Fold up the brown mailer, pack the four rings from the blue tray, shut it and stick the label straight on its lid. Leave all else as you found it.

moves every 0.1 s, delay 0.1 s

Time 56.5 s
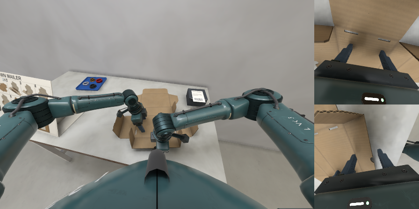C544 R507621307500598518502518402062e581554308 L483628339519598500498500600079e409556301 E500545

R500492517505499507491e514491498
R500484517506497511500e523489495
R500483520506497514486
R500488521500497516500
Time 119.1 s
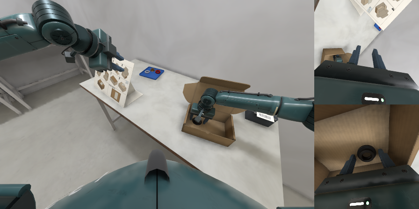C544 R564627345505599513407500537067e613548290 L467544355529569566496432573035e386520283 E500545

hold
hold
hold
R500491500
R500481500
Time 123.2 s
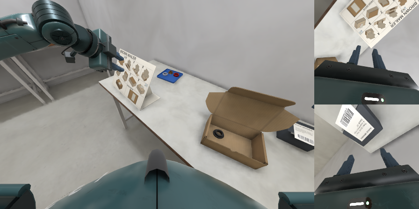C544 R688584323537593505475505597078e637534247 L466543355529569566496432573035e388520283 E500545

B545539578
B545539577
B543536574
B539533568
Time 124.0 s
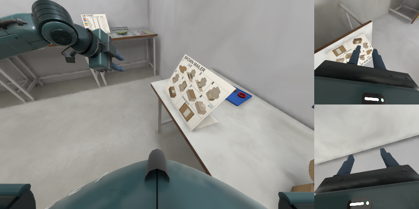C544 R688583322537593504475506597078e637534249 L467544355530569566496432573035e388520282 E500545

hold
hold
hold
hold
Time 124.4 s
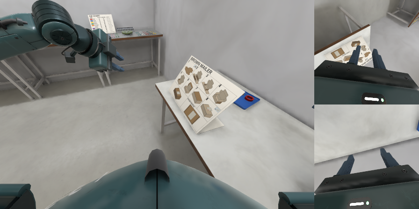C544 R688584322537593504475505597078e635534252 L467543355530569566496432573035e385520283 E500545

hold
hold
hold
hold
B506499506
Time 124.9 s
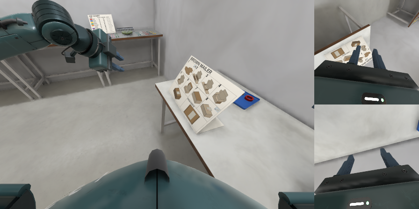C544 R688584323537593505475505597078e635534252 L467544355529569566496432573035e386520282 E500545

B517497518
B532495533
B546493546
B556493556
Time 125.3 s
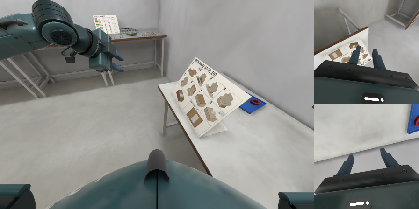C544 R688584323537593505475505597078e635534258 L467543355529569566496432573035e385520283 E500545

B561492562
B562492564
B559493560
B552494553
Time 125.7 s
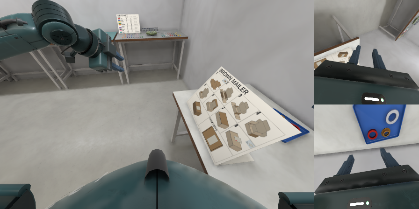C544 R688584323537593505475505597078e635534252 L467544355529569566496432573035e385520282 E500545

B541495542
B527496528
B512498513
hold
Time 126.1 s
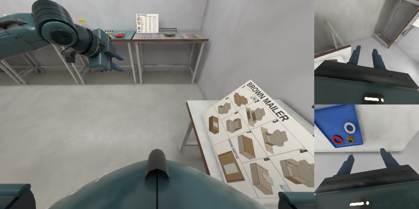C545 R688584322537593504475506597078e635534251 L467544355530569566496432573035e386520282 E500545

hold
hold
hold
hold
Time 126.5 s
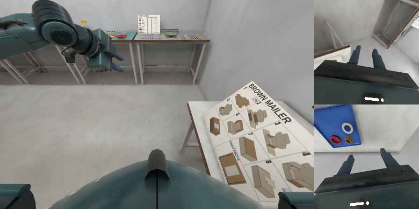C544 R688584323537593505475505597078e635534252 L467543355530569566496432573035e386520283 E500545

hold
R504506494500503499500
R510515488501506499500
R517528477502510498500
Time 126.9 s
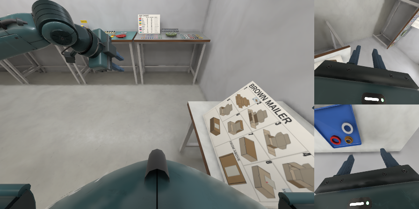C544 R689586320538592503479505598078e636534251 L467544355529569566496432573035e386520282 E500545

R523538469502514497500
R527545464502516496500
R528546463502517496500
R525539467502515496500
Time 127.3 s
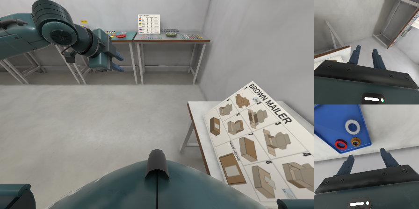C544 R698601308542591498497503600078e636536247 L467544355530569566496432573035e386520282 E500545

R519529474502511497500
R511517484501507498500
R505508493
hold
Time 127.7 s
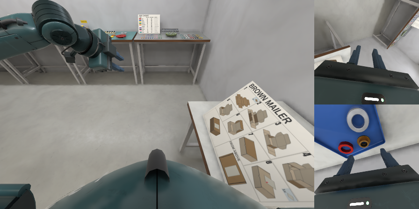C544 R705612299545589494512501599078e636539247 L467544355529569566496432573035e386520282 E500545

hold
R500500500
hold
R500501500500501500500
R500507500500503500500
R501514499500505500481
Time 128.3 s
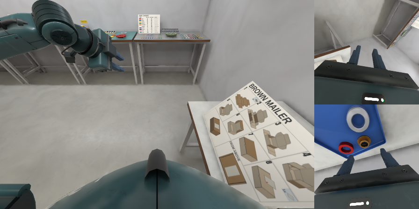C544 R705613299545589493513501599078e636539247 L467544355529569566496432573035e386520282 E500545

R501523499500507500500
R501527499500507500500
R501524499
R501517499
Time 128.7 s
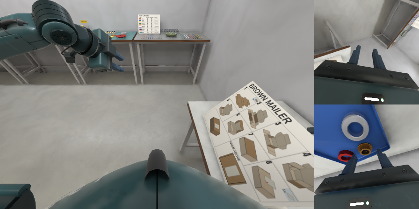C544 R706623298544589489522501598059e634544254 L467544355529569566496432573035e386520282 E500545

R501510500
hold
hold
hold
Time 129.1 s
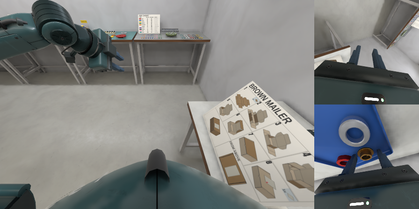C544 R706626298544589489522501598059e634545256 L467544355529569566496432573035e386520282 E500545

R500500500500501500460
R500500500500501500460
R500500500500500500460
R500500500500500500460
R500501500500500500490
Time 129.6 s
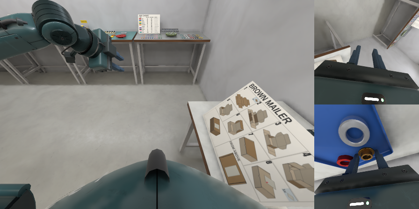C544 R706626298544589489523501597044e634545256 L467544355529569566496432573035e386520282 E500545

R500502500500500500467
hold
hold
hold
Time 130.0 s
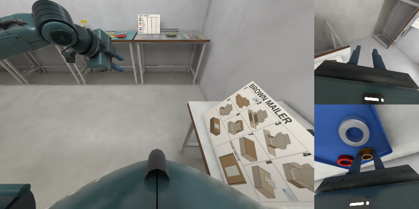C544 R706625298544589489523501597033e634545256 L467544355530569566496432573035e386520283 E500545

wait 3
R500495500
R500487501
R498473503500499500500
R492463508500497500500
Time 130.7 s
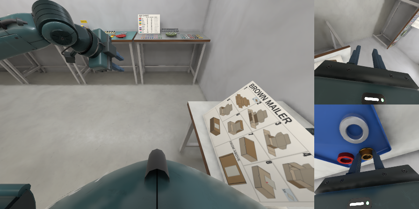C544 R706622299544589489523501597033e634544255 L467544355529569566496432573035e385520282 E500545

R483459518500495501500
R476460527499492502500
R472465531498491502500
R473471529499491502500
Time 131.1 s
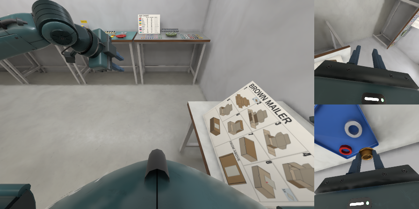C544 R697604308543590493512502599033e636538249 L467544355529569566496432573035e386520282 E500545

R480481521499494502500
R490489511499497501500
R497496504
R499499501500499500500
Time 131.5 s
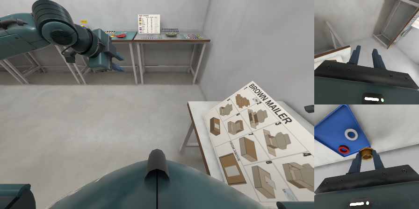C544 R692598314542591494506504600033e636537251 L467544355529569566496432573035e386520282 E500545

hold
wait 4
R501500499
hold
hold
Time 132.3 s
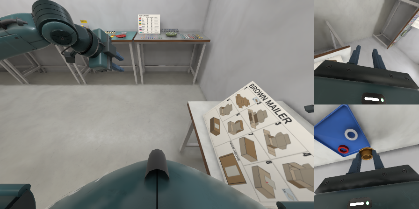C544 R691598314542591494506504600033e636537250 L467544355529569566496432573035e386520282 E500545

hold
B496501496
B486503486
B472506470
R500498497 B458510456
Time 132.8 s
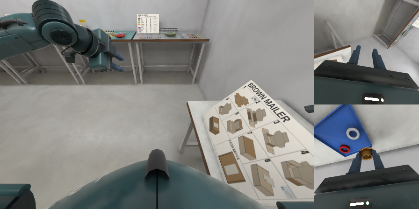C545 R691599314542591494506504600033e636537250 L467544355529569566496432573035e386520282 E500545

R500498497501500500500 B448513444
B441514438
B439515435
B441515437
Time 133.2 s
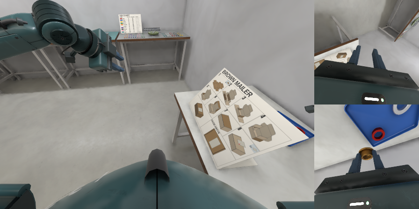C544 R692598314542591495506503600033e636537250 L467544355529569566496432573035e386520282 E500545

B448514443
B458510454
B471507468
B485503484
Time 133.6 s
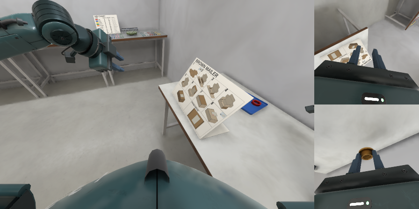C544 R692598314542591495506503600033e636537251 L467543355529569566496432573035e386520283 E500545

hold
hold
hold
hold
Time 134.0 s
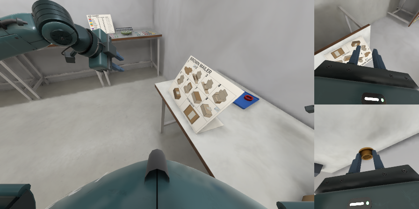C544 R691598314542591495505503600033e636537250 L467544355529569566496432573035e386520282 E500545

hold
hold
hold
B499499498
B494496491
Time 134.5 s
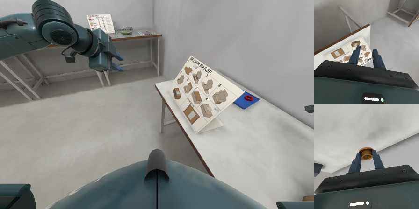C544 R691598314542591495506503600033e636537250 L467544355529569566496432573035e386520282 E500545

B486490478
B477484463
B468478450
B461474439
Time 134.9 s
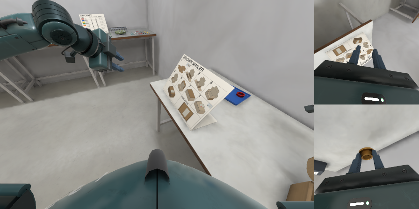C544 R692598314542590494506504600033e636537250 L467544355530569566496432573035e386520282 E500545

B455471431
B452469425
B450468423
B450468423
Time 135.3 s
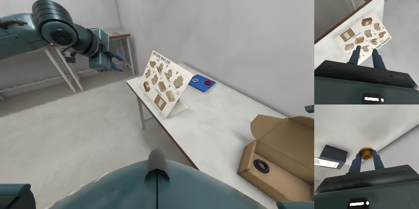C544 R691598314542591495506503600033e636537250 L467544355530569566496432573035e385520282 E500545

B453470427
B457473433
B463476442
B471480453
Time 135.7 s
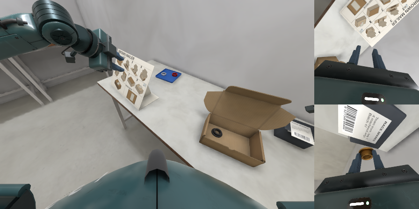C544 R691599314542591495506503600033e635537250 L466543355529569566496432573035e385520283 E500545

B480486467
B489492481
hold
hold
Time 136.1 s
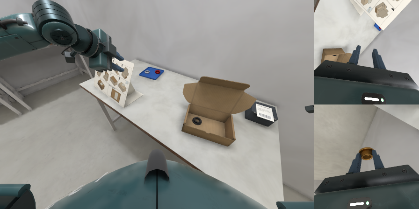C544 R691599314542591495506503600033e635537250 L466543355529569566496432573035e385520283 E500545

hold
hold
hold
hold
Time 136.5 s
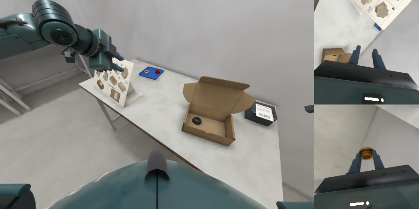C544 R691598314542591495506503600033e636537250 L467544355529569566496432573035e386520282 E500545

hold
R490501501500497501500
R478502502499493502500
R461504504498487503500
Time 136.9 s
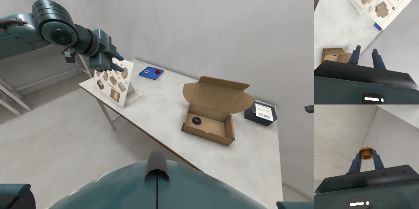C544 R690599314542591495504503600033e636537249 L467544355529569566496432573035e385520282 E500545

R447505505498483504500
R437504506498480505500
R434501507497478505500
R432498509497477505500
